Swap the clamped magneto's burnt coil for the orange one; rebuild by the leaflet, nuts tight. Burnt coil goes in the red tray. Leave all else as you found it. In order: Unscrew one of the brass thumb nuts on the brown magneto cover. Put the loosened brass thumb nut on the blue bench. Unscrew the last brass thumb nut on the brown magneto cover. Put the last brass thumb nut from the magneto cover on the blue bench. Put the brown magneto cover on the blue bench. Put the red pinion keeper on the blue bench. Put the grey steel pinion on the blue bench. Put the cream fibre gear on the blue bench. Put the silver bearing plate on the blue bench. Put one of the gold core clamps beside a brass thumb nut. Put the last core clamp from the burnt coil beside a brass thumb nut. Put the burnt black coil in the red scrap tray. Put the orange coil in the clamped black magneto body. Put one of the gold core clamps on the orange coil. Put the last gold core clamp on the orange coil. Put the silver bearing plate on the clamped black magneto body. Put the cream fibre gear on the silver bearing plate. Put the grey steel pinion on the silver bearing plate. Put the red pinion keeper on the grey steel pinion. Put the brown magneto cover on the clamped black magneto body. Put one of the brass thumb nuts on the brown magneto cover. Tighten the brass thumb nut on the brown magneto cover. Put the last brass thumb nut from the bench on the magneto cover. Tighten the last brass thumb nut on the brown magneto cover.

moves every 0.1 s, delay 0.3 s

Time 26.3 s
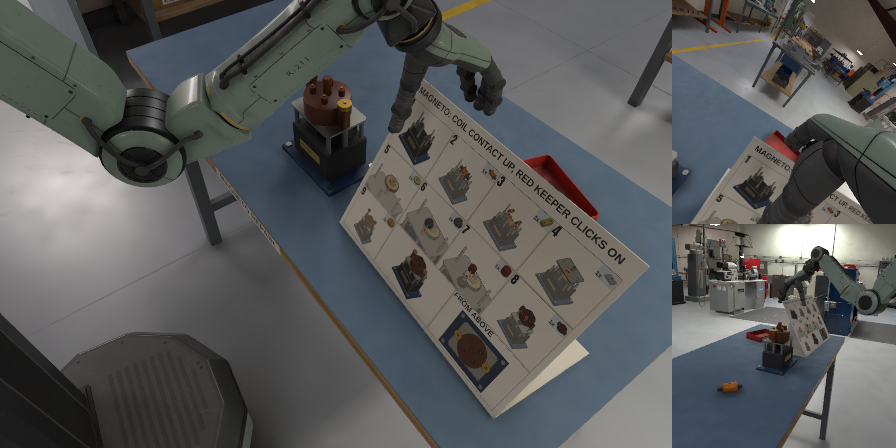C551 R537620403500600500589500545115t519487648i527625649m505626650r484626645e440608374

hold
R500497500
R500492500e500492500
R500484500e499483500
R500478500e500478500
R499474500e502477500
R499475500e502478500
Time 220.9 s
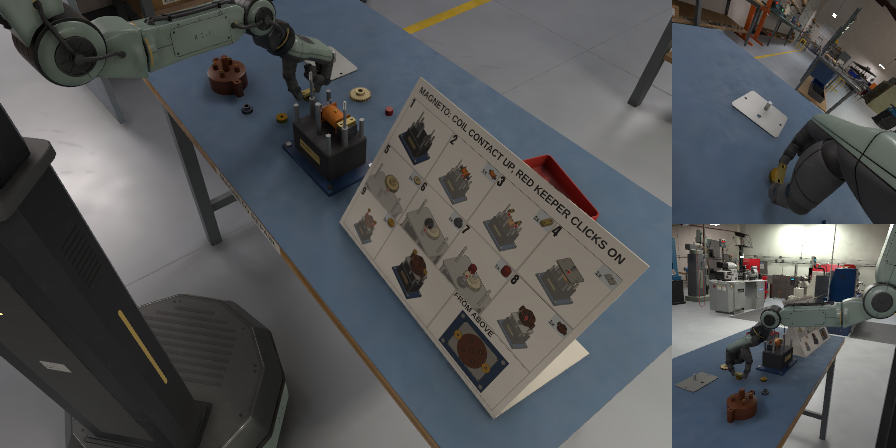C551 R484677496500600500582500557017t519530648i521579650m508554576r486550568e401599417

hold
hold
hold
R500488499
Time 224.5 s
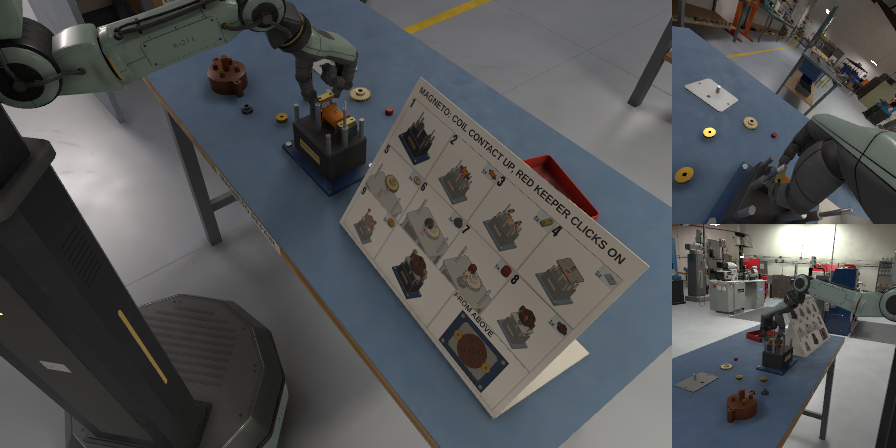C551 R495651455500600500584500554017t520530648i521579650m508554576r486551568e391601407

R500505500
R500505500
R500503500
hold
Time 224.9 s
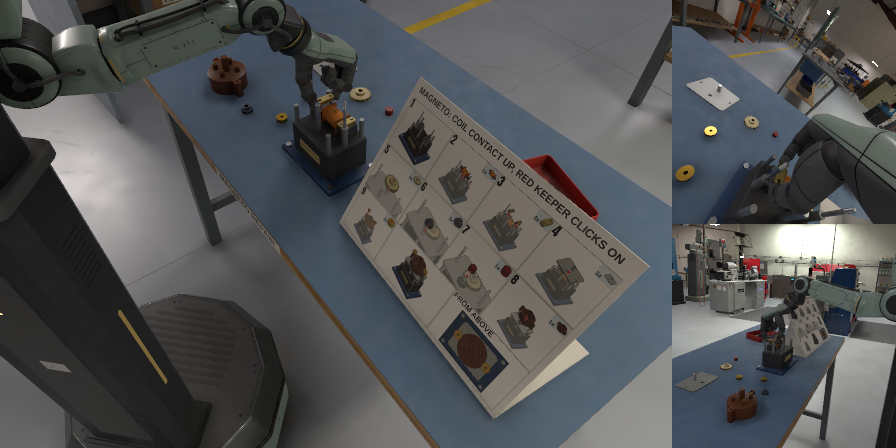C551 R495653455500600500584500554017t520530648i521579650m508554576r486551568e391601407

hold
R500503500
R500506500
hold
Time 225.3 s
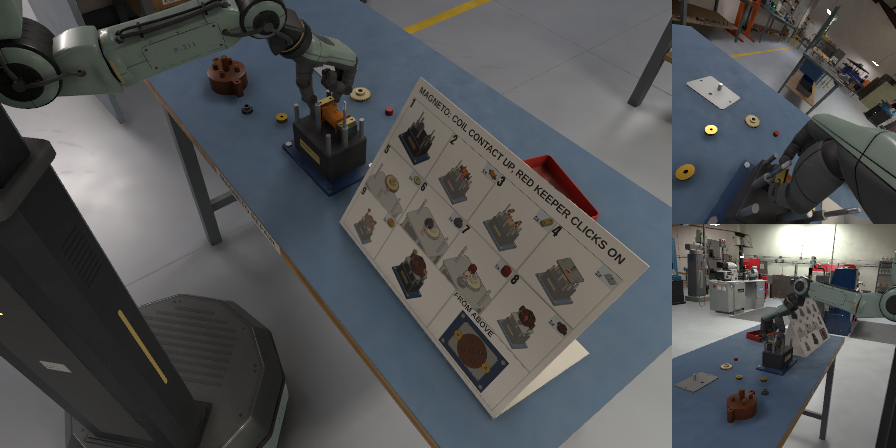C551 R495654455500600500584500554017t520530648i521579650m508554576r486551568e391601407

hold
R499501500
hold
hold
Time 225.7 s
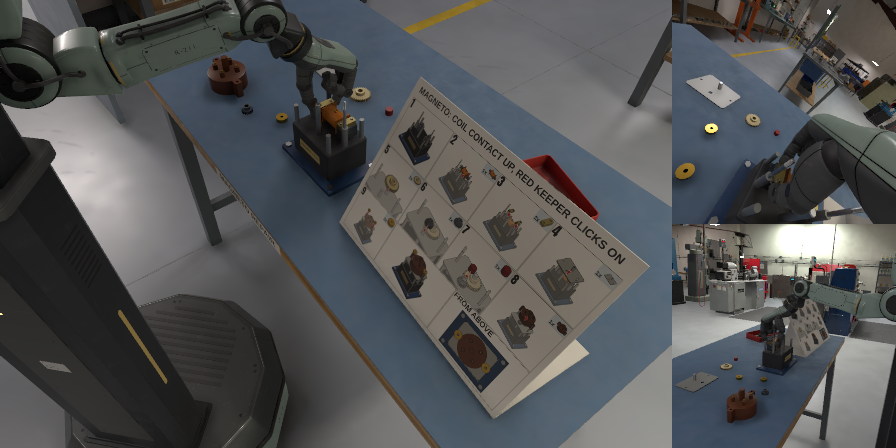C551 R495655455500600500584500554017t520530648i521579650m508554576r486551568e391601407

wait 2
Rt502510498i501491498
Rt500499500i500499500
R500500500i500501500
Rt500499500
hold
Rt500499500i500501500
Rt500495500i499505500m500500501r500500501
Rt500491500i499511500m500499506r500498505
Rt500493500i499509500m500500507r500499506
Rt500498500i499504500m500500507r500499507
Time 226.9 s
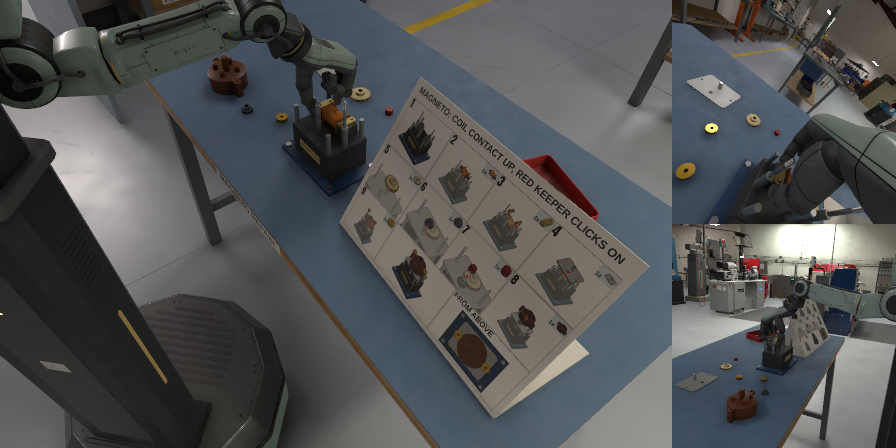C551 R495655455500600500584500554021t520528648i521581650m508554576r486551568e391601407

Rm500500507r500499506
Rm500499506r500499505
R500495500r500499503
R500487500
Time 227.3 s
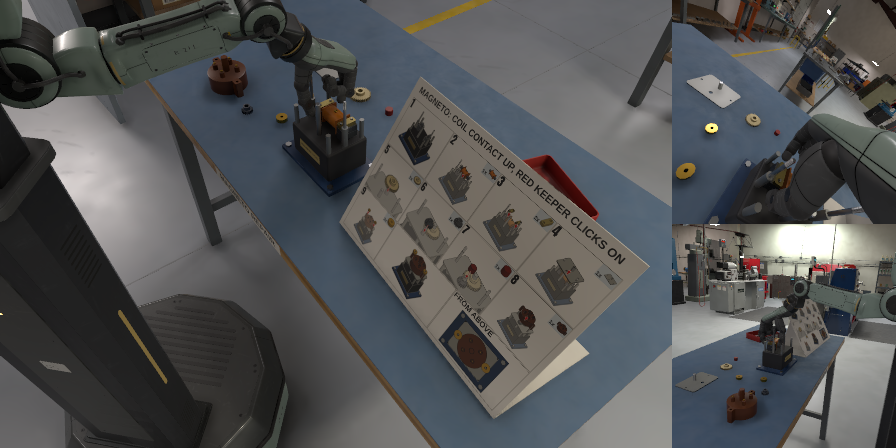C551 R495655455500600500584500554033t520520648i520591650m508553583r486550574e391601407

R500481500
R500476500500499500500
R500469500
R500459500500499500500
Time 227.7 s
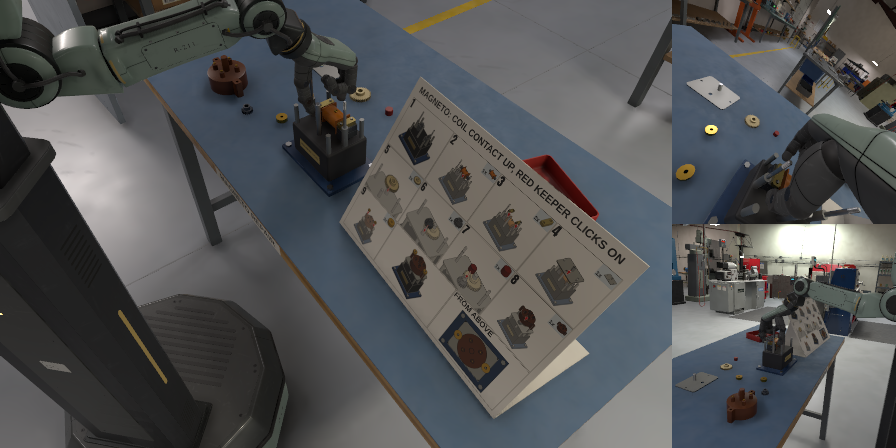C551 R495653455500600500584500554031t520521649i519591650m508552589r487548579e391601407

R501458509500498500500
R502466525500496501500
R502479539500494501500
R502491548500494501500
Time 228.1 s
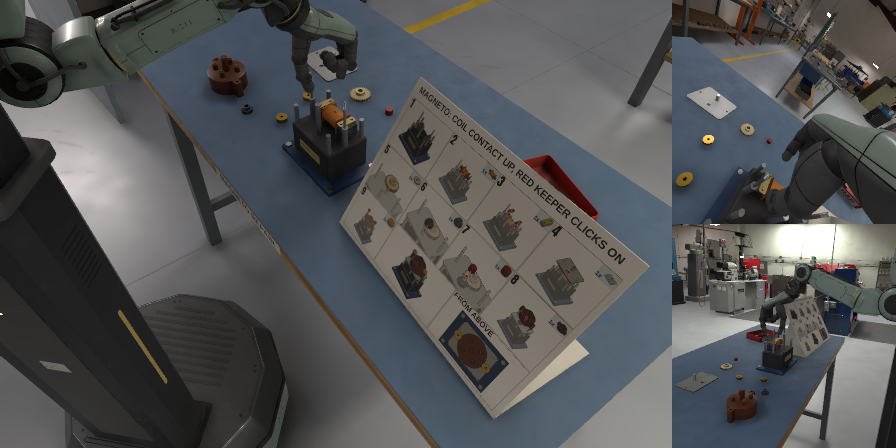C551 R495639455501600500583499556031t520521649i519591650m508552589r487548579e392601407

R502499551500494500500
R502500552500494500500
R502500552501494500500
R502502551501494500500
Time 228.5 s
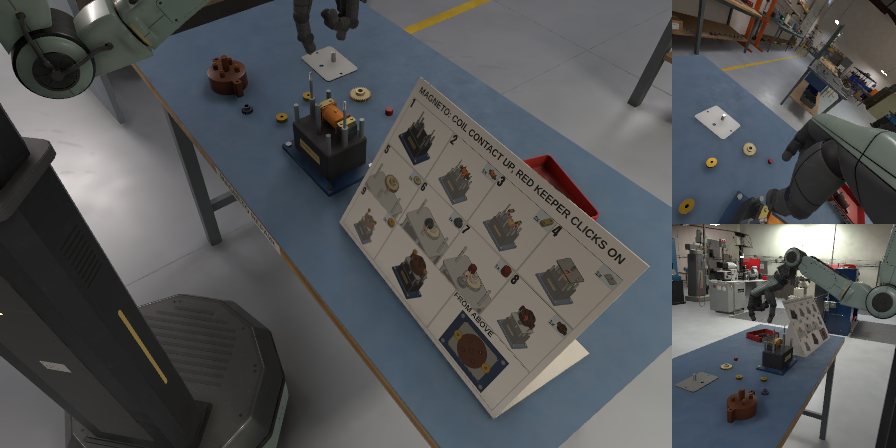C551 R495629468500600500579500561031t520521649i519591650m508552589r487548579e402600412

R502506551501494500500
R502509551501493500500
R502513549501493500500
R502517547502493499500
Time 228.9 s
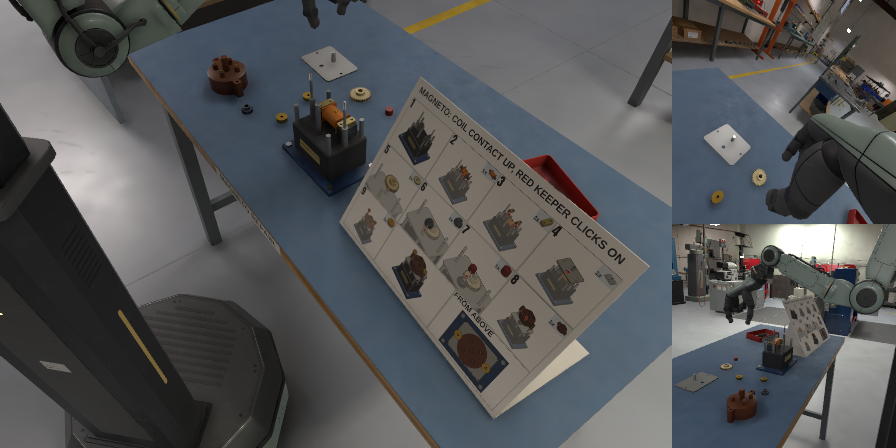C551 R496629494500600499573501569031t520521649i519591650m508552589r487548579e411597422

R501524544502492499500
R501531540501492500500
R502536533501492500500
R501539524502493499500
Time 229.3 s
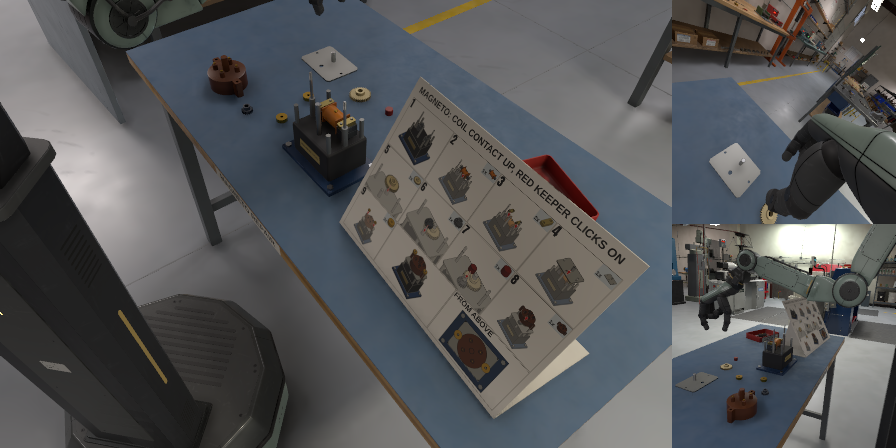C551 R497635516500600499565501576031t520521649i519591650m508552589r487548579e419593433

R501538516502494499500
R500535509501495499500
R500530504501496499500
R500525500501497500500
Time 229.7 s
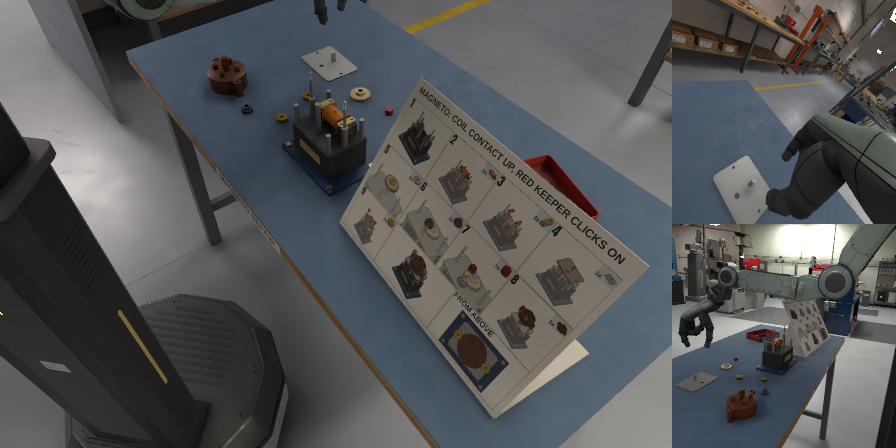C551 R498650531499600499555501583031t520521649i519591650m508552589r487548579e425588442

R501518499
R500512499
R500506500501500499500
R500502500
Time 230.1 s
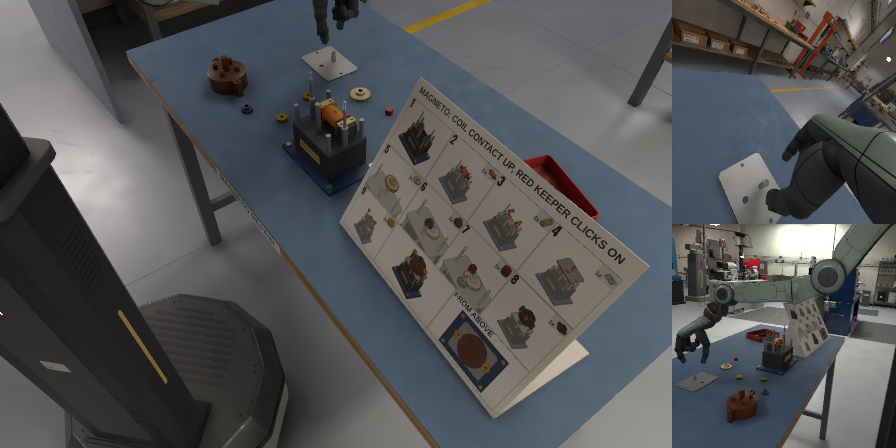C551 R498663534499600499549501587031t520521649i519591650m508552589r487548579e429584446

hold
R500501500
hold
hold
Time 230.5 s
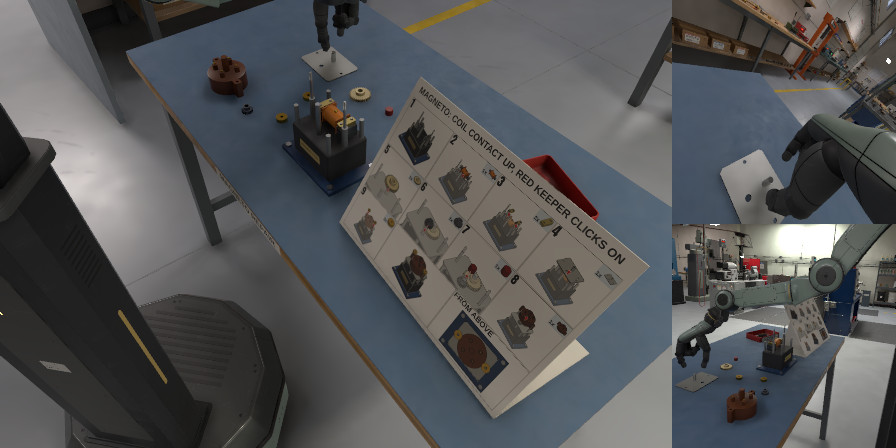C551 R498667534500600500549500587031t520521649i519591650m508552589r487548579e430584446

hold
hold
R500511499500502500500t500503500i500496500
R501521499500504500500t500507500i501492500
R500522500t500510500i501489500
